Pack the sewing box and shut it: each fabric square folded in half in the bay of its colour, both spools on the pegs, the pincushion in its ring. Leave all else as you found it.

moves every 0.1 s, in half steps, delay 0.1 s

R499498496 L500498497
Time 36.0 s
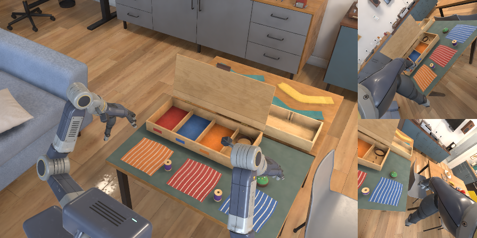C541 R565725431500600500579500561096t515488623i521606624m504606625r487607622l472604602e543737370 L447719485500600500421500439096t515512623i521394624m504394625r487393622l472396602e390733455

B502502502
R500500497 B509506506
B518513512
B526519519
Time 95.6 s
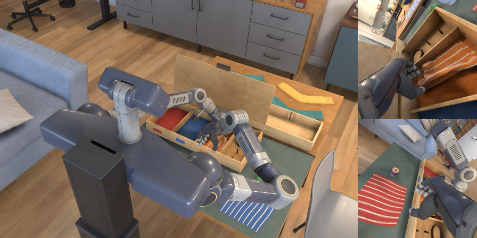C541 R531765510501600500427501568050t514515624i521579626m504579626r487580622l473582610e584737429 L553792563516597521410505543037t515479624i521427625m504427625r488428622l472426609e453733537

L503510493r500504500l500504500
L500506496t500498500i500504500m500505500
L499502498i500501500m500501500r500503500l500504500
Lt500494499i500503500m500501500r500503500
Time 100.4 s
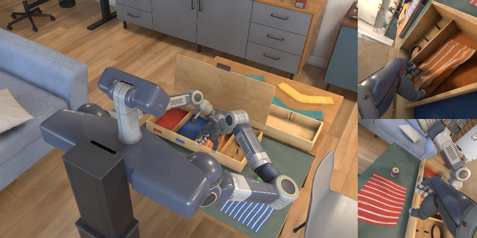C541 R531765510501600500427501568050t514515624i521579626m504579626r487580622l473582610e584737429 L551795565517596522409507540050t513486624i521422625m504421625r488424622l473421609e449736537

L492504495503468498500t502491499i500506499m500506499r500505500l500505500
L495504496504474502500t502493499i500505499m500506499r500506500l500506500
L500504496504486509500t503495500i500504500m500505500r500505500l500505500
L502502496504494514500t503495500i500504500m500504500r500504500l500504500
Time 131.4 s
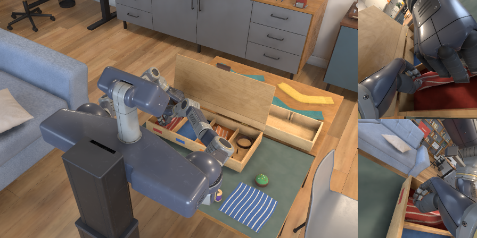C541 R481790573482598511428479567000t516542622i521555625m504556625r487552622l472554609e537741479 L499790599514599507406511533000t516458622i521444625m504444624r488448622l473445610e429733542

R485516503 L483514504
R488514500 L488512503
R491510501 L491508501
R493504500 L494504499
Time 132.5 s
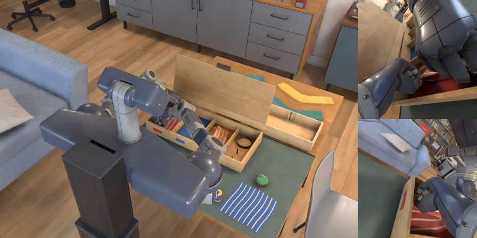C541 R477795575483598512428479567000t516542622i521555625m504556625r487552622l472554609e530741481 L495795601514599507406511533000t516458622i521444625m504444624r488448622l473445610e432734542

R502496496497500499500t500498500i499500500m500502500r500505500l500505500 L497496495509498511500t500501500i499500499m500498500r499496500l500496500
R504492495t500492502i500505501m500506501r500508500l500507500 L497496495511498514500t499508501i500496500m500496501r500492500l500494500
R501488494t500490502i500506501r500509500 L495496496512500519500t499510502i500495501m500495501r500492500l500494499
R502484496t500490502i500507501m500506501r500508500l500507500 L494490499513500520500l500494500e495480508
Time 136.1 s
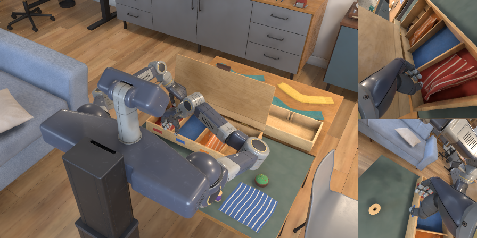C541 R492765535500600499427500568044t515518625i521576626m504576626r487577622l472579609e566730466 L499781597496597523408488536008t515465624i521442626m504442625r487442622l472440609e423726544

L491550501t500498500i500502500m500501500e508518495
L488540503t500493498i500504499m500502499e505512497
L488526503t501489496i500506498m500503499
L489516502t499503501i500497500m500499500
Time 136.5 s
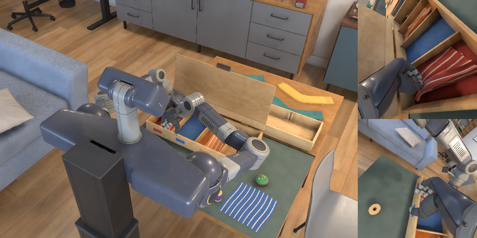C541 R492765535500600499427500568044t515518625i521576626m504576626r487577622l472579609e566730466 L497792598495597523408487536000t516459623i521446624m504444625r487442622l472440609e424731543

L494506502i500496501m500498501
hold
L501498497t500503501
hold
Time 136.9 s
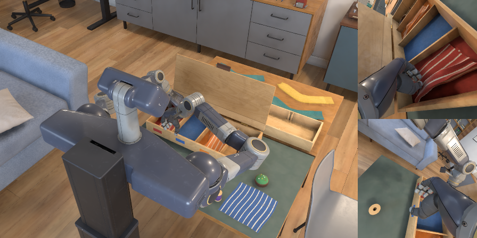C541 R492765535500600499427500568044t515518625i521576626m504576626r487577622l472579609e566730466 L496793598496597524408487536005t515463624i521443625m504443625r487442622l472440609e424732542

hold
L499502498503500501500
L498506501
L498504501
L500502500
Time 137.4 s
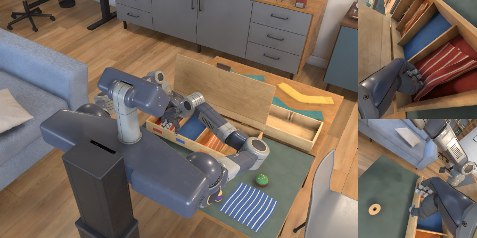C541 R492765535500600499427500568044t515518625i521576626m504576626r487577622l472579609e566730466 L495794599495597525408486536006t515464624i521443625m504443625r487442622l472440609e424732542

hold
L499502498
hold
L499502498i500499501
hold
Li500498501
hold
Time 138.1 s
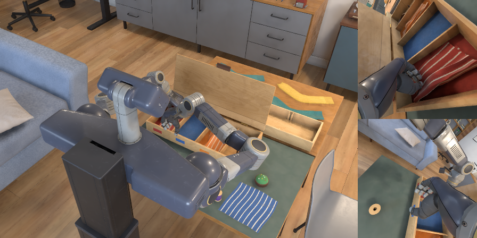C541 R492765535500600499427500568044t515518625i521576626m504576626r487577622l472579609e566730466 L496795599496597525408487536005t515464624i521444625m504443625r487442622l472440609e424732542

Li500497501
Lt500503500i500494501m500497500r500497500l501498500
L498502497500502500500i500493501
L500500496498502497500t500504500i500491501m500496500r500496500l500497500
L503500493497502495500t500508500i501486500m500493500r500494500l500493500
L502502492498502494500t500504500i501489500m500496500r500497500l500496500
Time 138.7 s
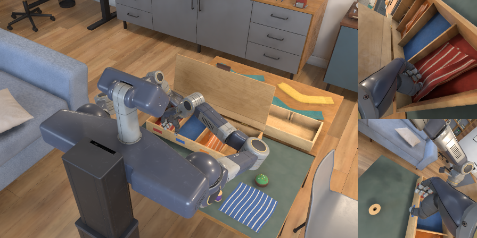C541 R492765535500600499427500568044t515518625i521576626m504576626r487577622l472579609e566730466 L496794599497597524408489537012t515467624i521440625m504439625r487438622l473437609e424733542

L502502492498502494500t500511500i501481500m500490500r500490500l500490500
L502502492497502495500t500504500i500487500m500496500r500495500l500496500
L500504493497500495500t500511500i500481499m500489500r500489500l500489500
L498504494498500497500t500504500i500490500m500496500r500496500l500496500
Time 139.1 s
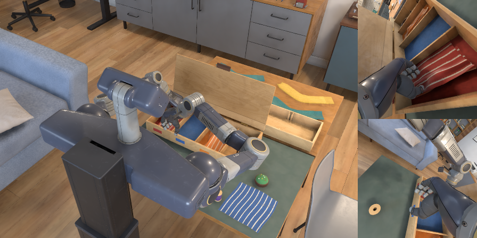C541 R492765535500600499427500568044t515518625i521576626m504576626r487577622l472579609e566730466 L496795598502598522408493538033t515476624i521425624m504431625r487430622l472428610e424734542

Lt501510500i500485500m500490500r500490499l500490499
L498502497499502498500t501508500
Lt500508500i501491500
Lt500503500i501497500l500498500
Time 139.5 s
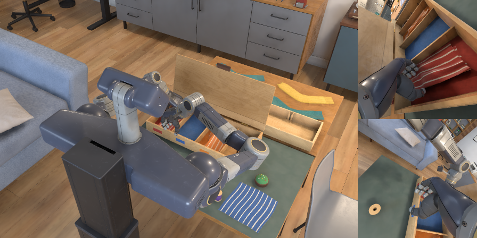C541 R492765535500600499427500568044t515518625i521576626m504576626r487577622l472579609e566730466 L496795598505598521408496539055t515486624i520411624m504420625r487420621l472418609e423735541

Li501500501
Li501502501
Lt500499500i501504501
L496504498i501505501
L491504501i501506501
L488504503i501507501
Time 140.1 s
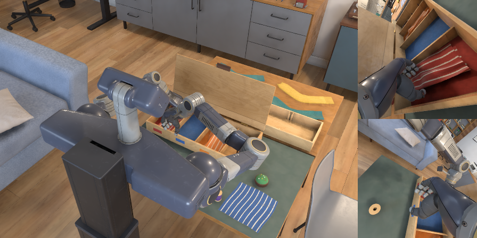C541 R492765535500600499427500568044t515518625i521576626m504576626r487577622l472579609e566730466 L496795598505598521408497539056t515487624i521412625m504419625r487419621l472417609e423735541

L486504504i501508501
L491502504i500508500
L494498502i500508500
L497484495
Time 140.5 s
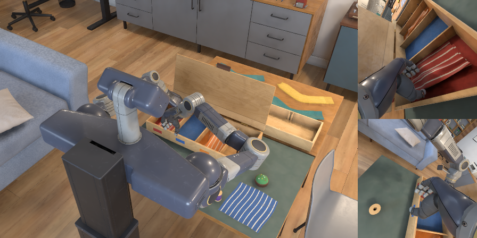C541 R492765535500600499427500568044t515518625i521576626m504576626r487577622l472579609e566730466 L494794599505598521408497539052t515487624i521419626m504419625r487419621l472417609e423735541

L499464491i500504500
L502444485i500499500
L504434476i500497500
L504426469e472470504
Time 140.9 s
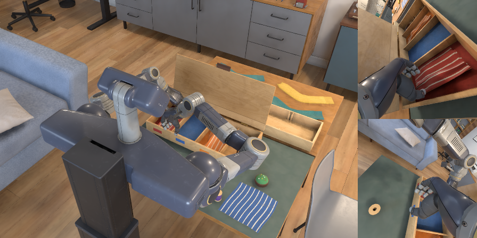C541 R492765535500600499427500568044t515518625i521576626m504576626r487577622l472579609e566730466 L494788598504598521408496539050t515487624i521423626m504419625r487419621l472417609e420733542

L503420460i500498500e469466503
L500418455e468470502
L496422450e467472500
L495436448
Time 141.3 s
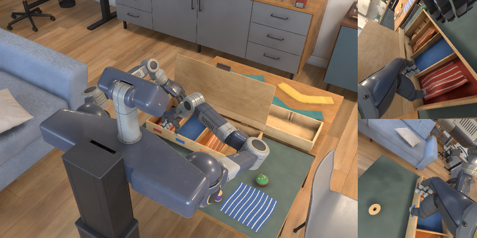C541 R492765535500600499427500568044t515518625i521576626m504576626r487577622l472579609e566730466 L494769589504598521408496539052t515487624i521420626m504419625r487419621l472417609e412726542

L495448451
L496466464
L499482479
L501494490
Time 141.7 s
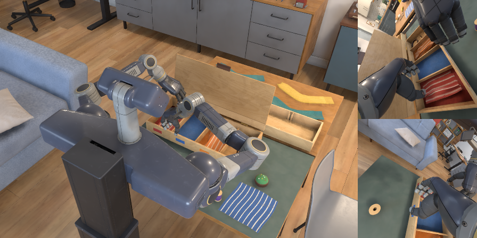C541 R492764535500600499427500568044t515518625i521576626m504576626r487577622l472579609e566730466 L493759580504598521408496539052t515487624i521420626m504419625r487419621l472417609e406723542

hold
L501498497
hold
R501498494t500499500i500501500 L501498494
R507498486 L509498485
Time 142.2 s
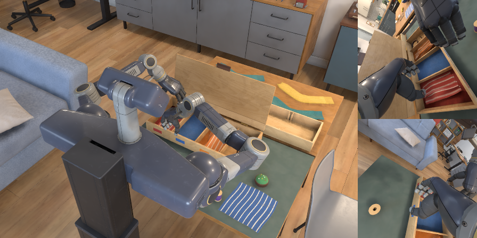C541 R492765535500600499427500568044t515518625i521576626m504576626r487577622l472579609e566730466 L493759580504598521408496539052t515487624i521420626m504419625r487419621l472417609e405722541

R517500475t500498500i500502500m500502500r500502500l500502500 L520500473498500501500t500501500i500499500
R527500461 L534500457496502500500
R534500450501500502500t500498500i500502500m500502500r500502500l500502500 L544500443496502500500m500499500l500499500e519500504
R538500445 L547498436496502500500e520496506
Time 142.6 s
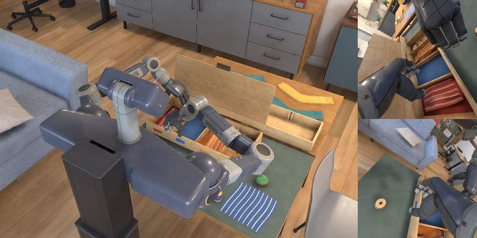C541 R496765529500600500427500568047t515516625i521578626m504578626r487579622l472581609e570731461 L499759573504598519408496540052t515487624i521420626m504419625r487419621l472417609e407723542

R538500445501500502500t500498500i500502500m500502500r500502500l500502500 L546498435494504499500t500501500i500499500r500499500e523500507
R536500446e531510445 L544500436494504499500e525504505
R536500446500502500500t500498500i500502500r500502500e529506441 L545502438494502499500e529502505
R538502447e525510439 L545502438494502499500e532502506
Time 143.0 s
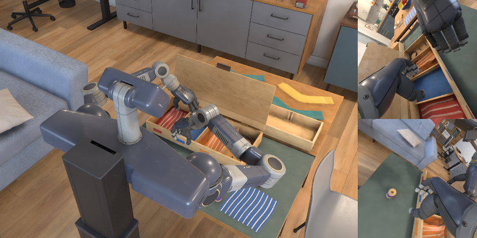C541 R505765517499600501427498568051t515514625i521580626m504580626r487580622l472583610e577734449 L509759559505599515409498542054t515488624i521419626m504419625r487418621l472416609e411723543

R538502447500500500500t500498500i500502500m500501500r500502500l501501500e520514439 L547502436496502500500e535502506
R537500450e518512439 L545502438496502500500e539500506
R536500453500500500500m500502500l500502500e515512438 L547502439496502500500t500501500i500499500m500499500l500499500e541500505
R536502453e511512436 L548502441497504499500e543500504
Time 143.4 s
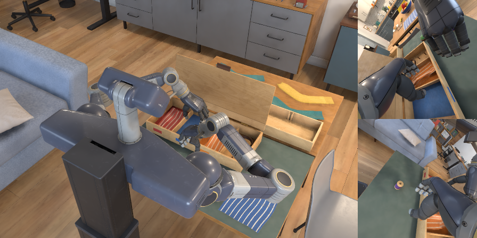C541 R512765507499600502427498569054t514512625i521581626m504581626r487582622l473584610e582737435 L518760547504599511410499543054t515488624i521419626m504419625r487418621l472416609e419723544

R536502448500500500500t501499500e509512432 L546502442497504499500e544500502
R536500446e505510430 L543502441496502500500e543498501
R538502447e501510428 L544504439496502500500e547498499
R539502449e498510430 L545504440497502499500e548500498
